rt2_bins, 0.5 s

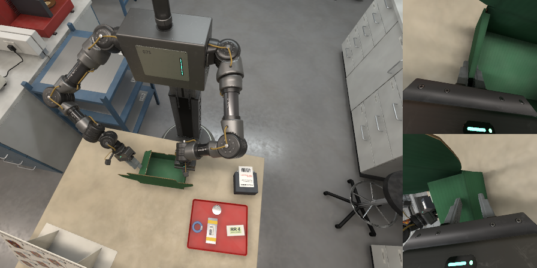R 482 -128 957, 33 61 -72, 2 -77 -64, 39. L 452 132 897, 24 0 -97, 4 -100 1, 9. Base. Camera 755 279 2036, -44 -8 -89, -19 98 0

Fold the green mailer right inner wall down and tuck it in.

0 127 139 122 125 128 129 162 128 128 128 128 128 128 255 128 128 128
